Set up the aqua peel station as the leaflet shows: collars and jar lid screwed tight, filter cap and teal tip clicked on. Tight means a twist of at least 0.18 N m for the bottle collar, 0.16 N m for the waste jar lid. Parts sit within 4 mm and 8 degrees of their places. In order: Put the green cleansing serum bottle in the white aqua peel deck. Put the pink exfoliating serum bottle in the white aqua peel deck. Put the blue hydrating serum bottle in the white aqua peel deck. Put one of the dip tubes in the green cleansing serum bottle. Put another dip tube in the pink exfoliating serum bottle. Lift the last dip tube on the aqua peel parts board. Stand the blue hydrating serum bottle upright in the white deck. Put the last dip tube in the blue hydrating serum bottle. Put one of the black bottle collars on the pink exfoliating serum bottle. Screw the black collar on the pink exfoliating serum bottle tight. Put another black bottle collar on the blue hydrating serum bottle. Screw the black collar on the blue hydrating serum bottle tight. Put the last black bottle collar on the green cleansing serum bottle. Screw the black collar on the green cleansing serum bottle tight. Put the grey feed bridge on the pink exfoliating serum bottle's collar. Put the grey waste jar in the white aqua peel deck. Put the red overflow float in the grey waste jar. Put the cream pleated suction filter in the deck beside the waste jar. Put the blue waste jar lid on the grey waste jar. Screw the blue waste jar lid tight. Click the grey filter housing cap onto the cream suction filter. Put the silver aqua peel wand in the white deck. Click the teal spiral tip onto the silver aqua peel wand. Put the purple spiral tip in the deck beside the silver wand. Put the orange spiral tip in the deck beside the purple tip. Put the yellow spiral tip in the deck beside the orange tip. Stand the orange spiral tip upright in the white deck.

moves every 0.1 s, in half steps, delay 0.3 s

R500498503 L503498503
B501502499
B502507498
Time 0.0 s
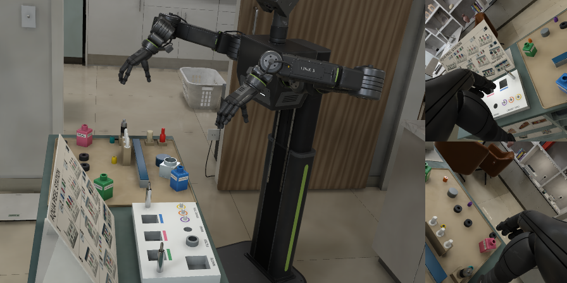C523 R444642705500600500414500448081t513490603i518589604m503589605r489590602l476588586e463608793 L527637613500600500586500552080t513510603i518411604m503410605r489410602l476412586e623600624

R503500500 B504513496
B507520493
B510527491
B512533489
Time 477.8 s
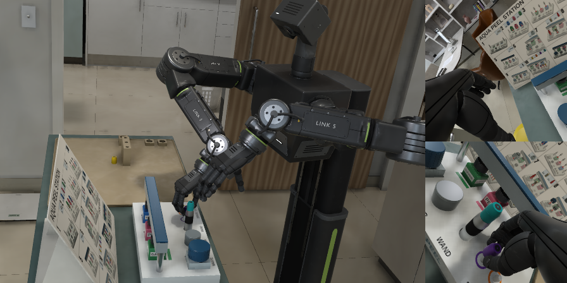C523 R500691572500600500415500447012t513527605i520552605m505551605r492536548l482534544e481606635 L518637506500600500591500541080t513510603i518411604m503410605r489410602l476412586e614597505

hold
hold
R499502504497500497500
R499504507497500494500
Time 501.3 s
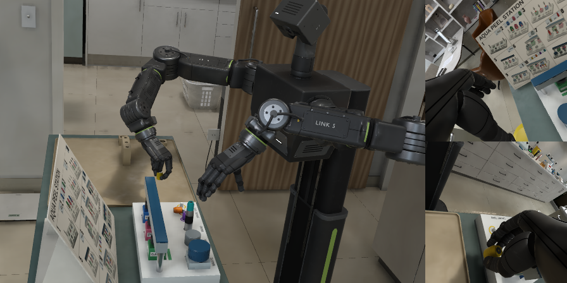C523 R482682601500600501587500451012t512527604i520550604m505552605r492536547l482535543e471617679 L518637506500600500591500541080t513510603i518411604m503410605r489410602l476412586e614598505

R548542474499482501500
R527538492500490500500
R510524501
hold
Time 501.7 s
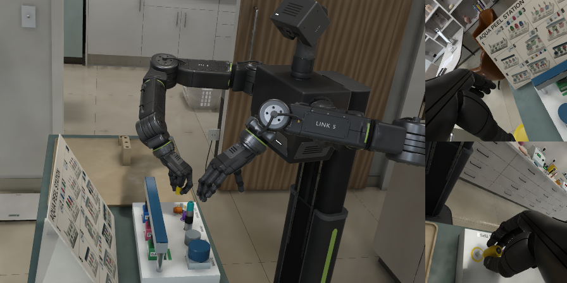C523 R495688590500600500594500467012t512527604i520550604m505552605r492536547l482535543e471621665 L518637505500600500591500541080t513510603i518411604m503410605r489410602l476412586e614598506

hold
R500500503
hold
hold
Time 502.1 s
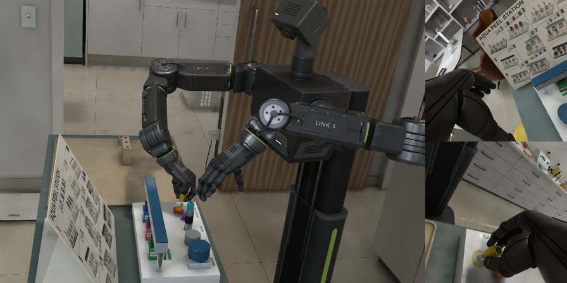C523 R496691590500600500595500469012t512527604i520550604m505552605r492536547l482535543e471623664 L518637506500600500591500541080t513510603i518411604m503410605r489410602l476412586e614598506

hold
hold
R500500506
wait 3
R500500503
R500504503
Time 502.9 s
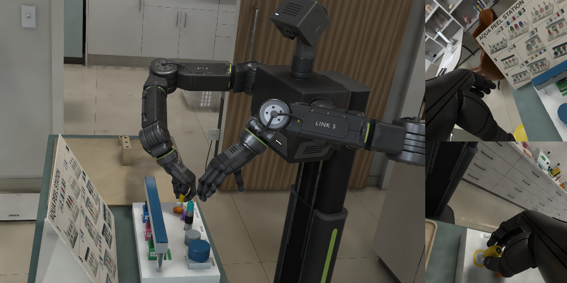C523 R496691590500600500595500469012t512527604i520550604m505552605r492536547l482535543e471623664 L518637506500600500591500541080t513510603i518411604m503410605r489410602l476412586e614598506

R499506504497500500500
R499506504
hold
hold
hold
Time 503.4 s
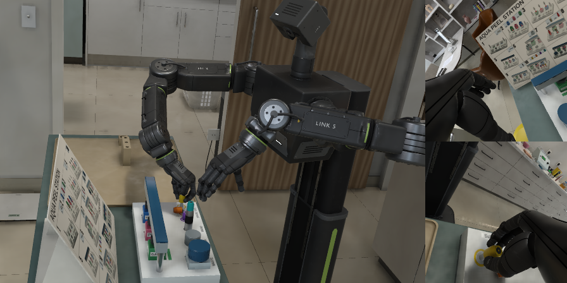C523 R496692590500600500595500469012t512527604i520550604m505552605r492536547l482535543e471624665 L518637506500600500591500541080t513510603i518411604m503410605r489410602l476412586e614598505

R502500504
hold
R504500504
R503502503501500499500
R503504503e501496490
R503506503e501498490
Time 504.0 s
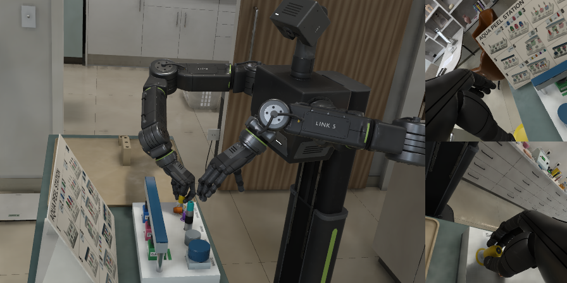C523 R496692590500600499595500469012t512527604i520550604m505552605r492536547l482535543e471624665 L518637506500600500591500541080t513510603i518411604m503410605r489410602l476412586e614598506

R502508504
R502510504
R500510503
R500510503
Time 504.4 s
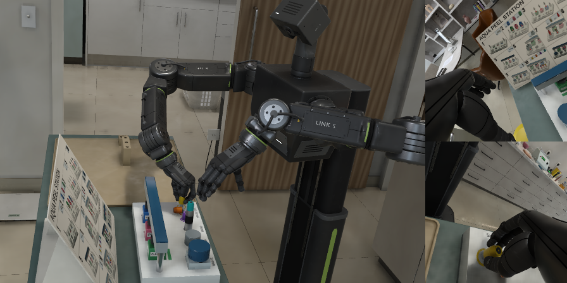C523 R496693590500600500595500469012t512527604i520550604m505552605r492536547l482535543e471624664 L518637506500600500591500541080t513510603i518411604m503410605r489410602l476412586e614597505

R500512503
R499512504
hold
hold
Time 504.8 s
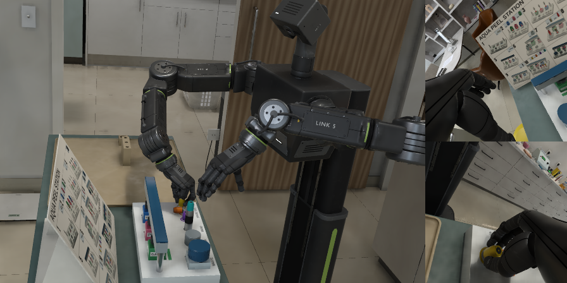C523 R496696590501600500595499469012t512527604i520550604m505552605r492536547l482535543e471625664 L518637506500600500591500541080t513510603i518411604m503410605r489410602l476412586e614597505

hold
R500500503t501504499i500499500m500497499
Rt501500500i500500501m500499500
R499498501t500499500i500501500m500501500
R500496503t500498500i500502500m500502500
R501482501t500498500m500502500
R503464503t500501500i500499500m500499500
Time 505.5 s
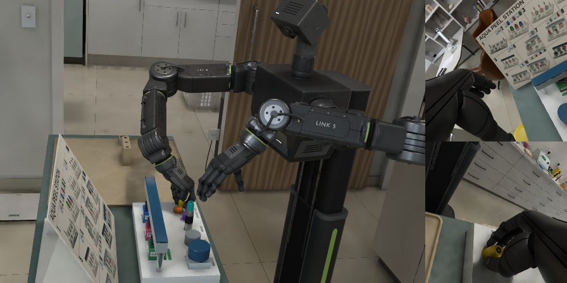C523 R496696591500600500595500469014t512526604i520551605m505553605r492536547l482535543e471626664 L518637506500600500591500541080t513510603i518411604m503410605r489410602l476412586e614597505

R505434507t500495500i500505500m500505500r500499501l500499501
R508410515t500489500i500512500m500511500r500498503l500500502e497448521 Le497500500
R518396527t500484500i500517500m500516500r500499505l500499503e499438531
R527392538t501482500i500519500m500517500l501498503e501436547
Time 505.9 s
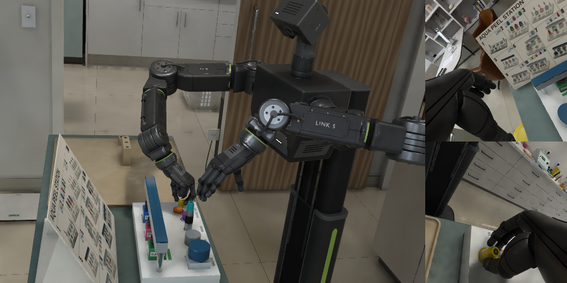C523 R496691591500600500595500469017t512524604i520553605m505555605r492535547l482535543e471623665 L518637506500600500591500541080t513510603i518411604m503410605r489410602l476412586e614597505

R533390547t501482500i500518500m500517500r500500502l501499504e505438548
R533390549t501482500i500515501m500517500r500500502l500499503e508440551
R533400549t500486499i500510500m500514500l500500503
R529414545i500508499r500500502
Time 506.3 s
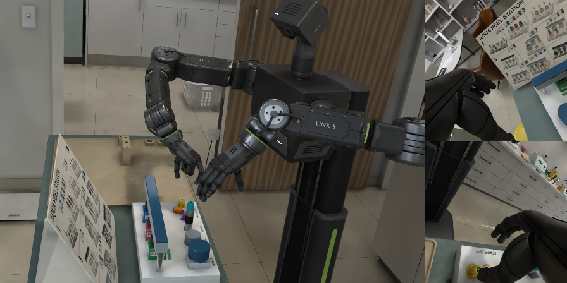C523 R500672596500600499595500469060t513503605i520576605m505576606r492534552l482533547e471612673 L518637506500600500591500541080t513510603i518411604m503410605r489410602l476412586e614598505

R523440540r500500502
R516466530
R509484519r500500501
hold
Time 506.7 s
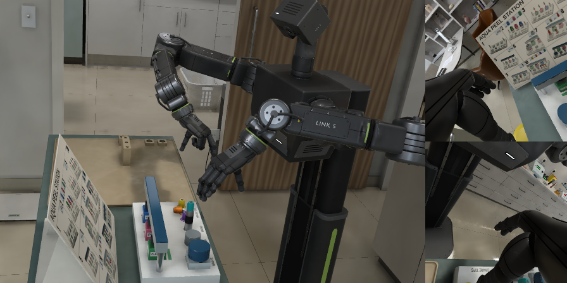C523 R505657604500600499595500469081t513490603i520588605m505590606r492534554l482533550e473604681 L518637506500600500591500541080t513510603i518411604m503410605r489410602l476412586e614598505

hold
hold
hold
Ri499501499m500494500
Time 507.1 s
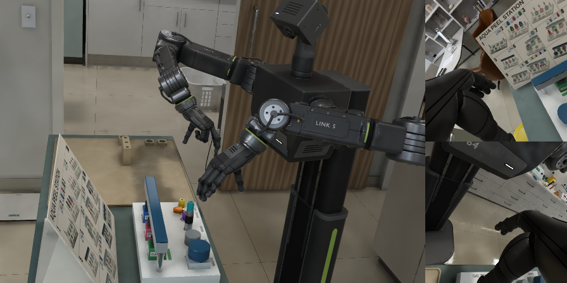C523 R506655606500600500595500469081t513490603i520588605m505590606r492534555l482533550e473603683 L518637506500600500591500541080t513510603i518411604m503410605r489410602l476412586e614598505

Ri496501499m499474496
Ri494502499m499455479
Ri494503499m500458465
Rm501476464
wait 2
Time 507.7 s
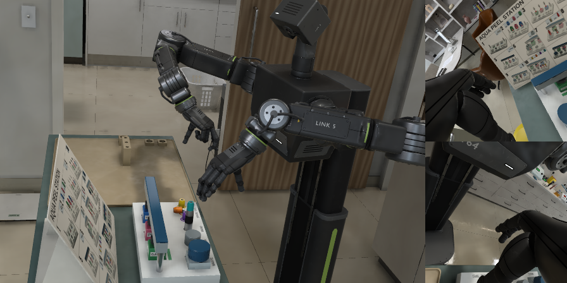C523 R506655606500600500595500469067t513490603i515587605m504551593r492534555l482533550e473603683 L518637506500600500591500541080t513510603i518411604m503410605r489410602l476412586e614598505

Rm500500497
hold
hold
hold
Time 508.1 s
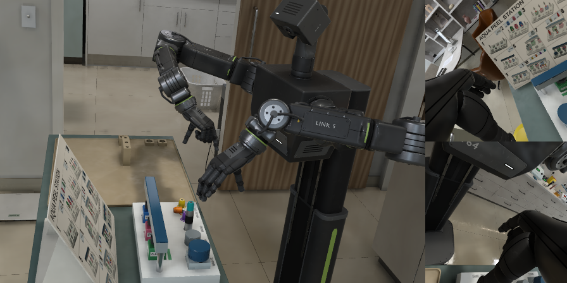C523 R506655606500600500595500469061t513490603i513589604m505537563r492534555l482533550e473603683 L518637506500600500591500541080t513510603i518411604m503410605r489410602l476412586e614598505

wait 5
R498500496499506501500t500509501i500491501
R494500489499514501500t500514501i500485501
R488508478500526500500t500515501i500485501
R482518470500536500500t500512500i500487500e500496494
R480530463500542500500t500513500i500487500e499496489
R480536460499546501500t500505500i500495500
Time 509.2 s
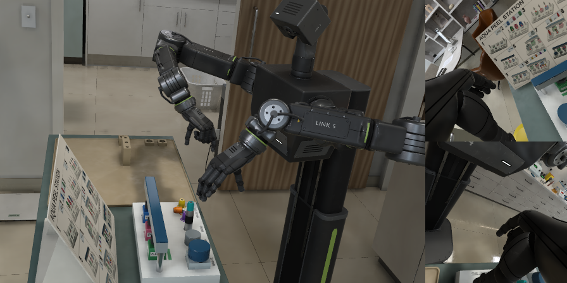C523 R505655604500600500592500462041t513502605i513575605m505537563r492534555l482533550e473603683 L518637506500600500591500541080t513510603i518411604m503410605r489410602l476412586e614598505

R481542461499548501500t500506500i500496500m500500499r500500499l500500499
R486544462499548501500t500499500m501500500r500500501l500499500
R487546464497548500500t500503500i500496500r500500501
R486546465497548500500t500504500e500490476
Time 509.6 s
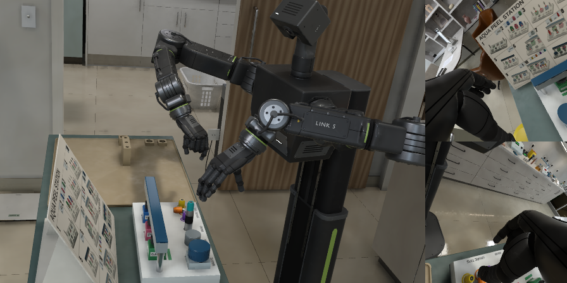C523 R501662596500600501579500439025t513513605i513565605m505537562r492534555l482533550e473603680 L518637506500600500591500541080t513510603i518411604m503410605r489410602l476412586e614598505

R484546467497548500500
R483544465499548501500t500504499i500496499r500500499l500501500
R483544465499548501500t500502500i500499500m499500500
R482544467500548500500t500503500i500497500
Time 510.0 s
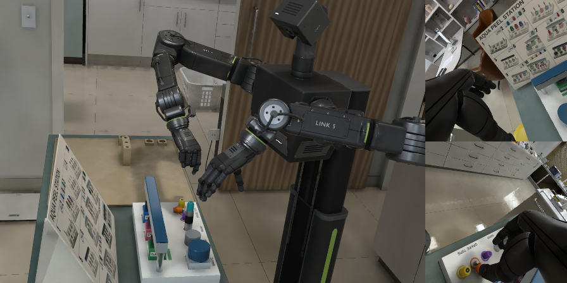C523 R498670590500600500558500419020t513516605i513561605m506537562r492534556l482532550e473602677 L518637506500600500591500541080t513510603i518411604m503410605r489410602l476412586e614598505

R482548470499544501500t500499500i500502500
R483550477499540501500t500499500r500500501e517464431
R491550486499528501500i500502500e508492450
R496544496e496524475
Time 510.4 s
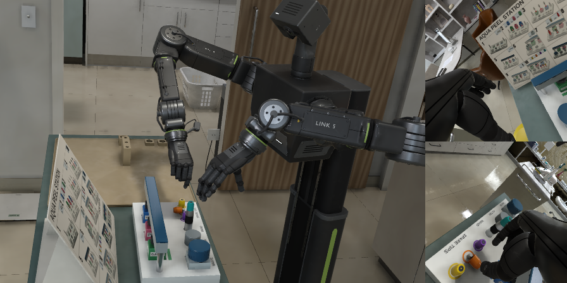C523 R495678583500600501533500405016t513519604i513559605m505537562r492534555l482533550e475596667 L518637506500600500591500541080t513510603i518411604m503410605r489410602l476412586e614598505

R499530501
R500514503
hold
hold
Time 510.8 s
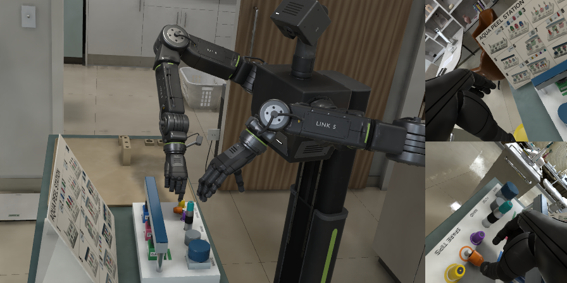C523 R493686581500600500521500402018t513518604i513561605m505537562r492534556l482533550e475597661 L518637505500600500591500541080t513510603i518411604m503410605r489410602l476412586e614597505

hold
hold
R504510504500502500500
R506522503500504500500
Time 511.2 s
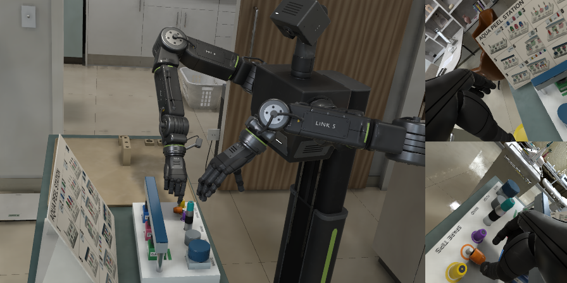C523 R493687581500600500521500402018t513518604i513561605m505537562r492534556l482533550e475597661 L518637506500600500591500541080t513510603i518411604m503410605r489410602l476412586e614598505

R506534503e485554511
R506540503e485560511
R503538503e489552506
R501530501e494534497
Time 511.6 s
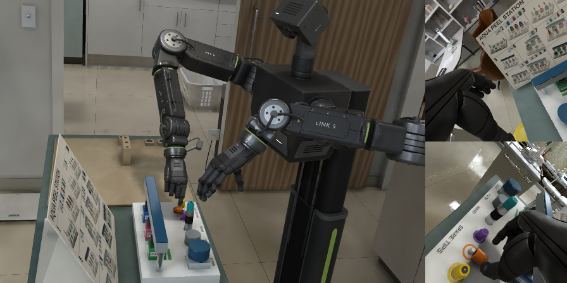C523 R494690581500600501520501402018t513518604i513561605m505537562r492534556l482533550e474602662 L518637506500600500591500541080t513510603i518411604m503410605r489410602l476412586e614598505

R501518501e497520497
Re500508497
hold
Rt500503500i500498500
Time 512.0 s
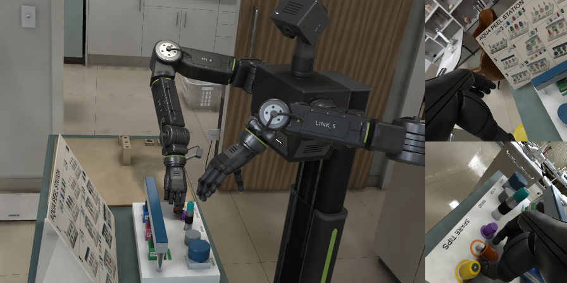C523 R494696581500600500519500402018t513518604i513561605m505537562r492534556l482533550e472609662 L518637506500600500591500541080t513510603i518411604m503410605r489410602l476412586e614597505

Rt500508500i500493500
Rt500511500i500489500
Rt500505500i500493500
Rt500505499i500496499m500500499r500500499l501500499
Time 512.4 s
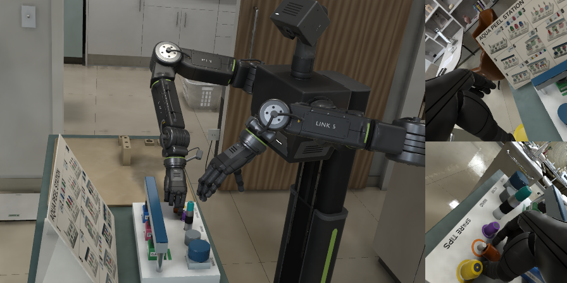C523 R494696581500600500519500402014t513521604i513559605m505537562r492534556l482533550e472609662 L518637506500600500591500541080t513510603i518411604m503410605r489410602l476412586e614598505

Rt501507498i501495498m500500497r500500497l501500498
R500498503
R501488501t500508498i501493498m500500497r500500497l500500498
R500478500t500507498m500500497l500500498e500490506
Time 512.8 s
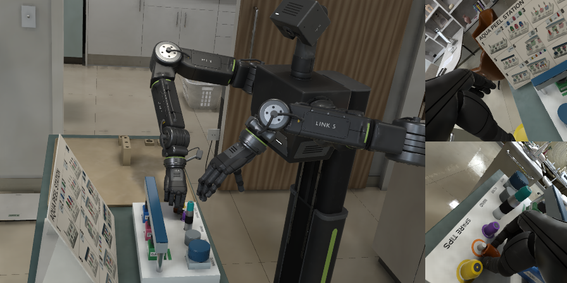C523 R494696581500600500519500402006t513526604i513553605m505537561r492534555l482533549e472609662 L518637506500600500591500541080t513510603i518411604m503410605r489410602l476412586e614598505

R500462500r500500498l500500498e501486511
R499454501m500500497r500500498l500500498
R499454501
R499462504t501507498m500500498r500501498l500501498
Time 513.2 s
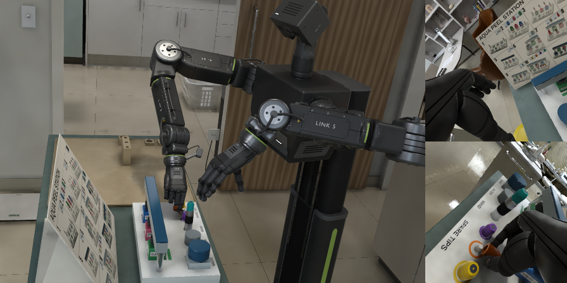C523 R494693581500600500519500402005t513527604i513553605m505537557r492534552l482533547e472608663 L518637506500600500591500541080t513510603i518411604m503410605r489410602l476412586e614598505

R500476503
hold
hold
Rr499501499
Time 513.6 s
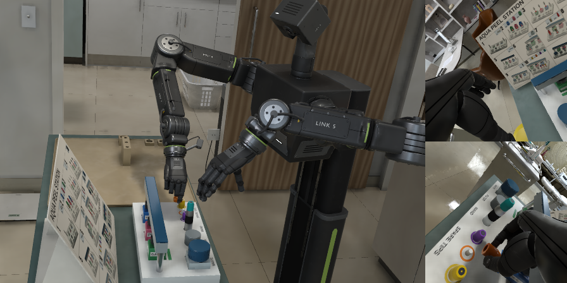C523 R493686581500600500519500402005t513527604i513553605m505537555r492534549l482534544e473603665 L518637506500600500591500541080t513510603i518411604m503410605r489410602l476412586e614598505

hold
R502496504
R502484507
R501472517
R495468544
R485474573
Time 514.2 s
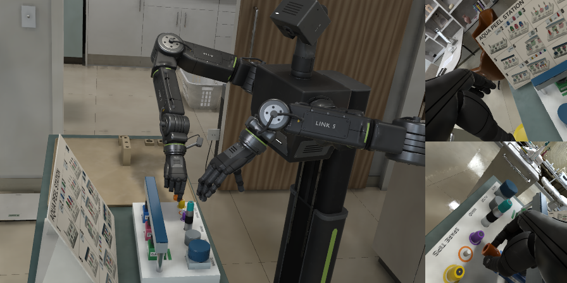C523 R493685581500600500519500402005t513527604i513553605m505537555r491535548l482534544e473602665 L518637506500600500591500541080t513510603i518411604m503410605r489410602l476412586e614598505

R472492599e502516610
R458508611500498500500e506546630
R446524610e513562628
R434534602501496499500e519560612
